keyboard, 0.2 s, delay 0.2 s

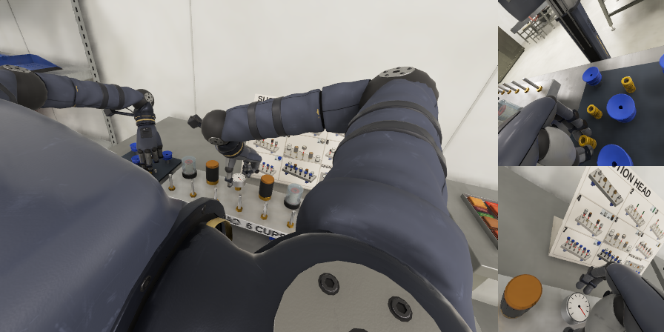R 3 393 528, -2 100 1, 63 0 78, 57, tips 15 10 124, 24 83 126, 6 83 126, -10 40 63, -22 40 58. L -312 458 643, 0 100 0, -36 0 93, 10, tips 15 -33 125, 24 -57 126, 6 -59 126, -10 -40 66, -21 -39 59. Base. Camera 489, 5 55 83, 100 -8 0

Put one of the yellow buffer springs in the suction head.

R> ring 0 0 1 L> r3 x10 thumb 1 -6 -2 index 0 1 -1 middle 0 2 -1 ring 0 0 -2 little 0 0 -2
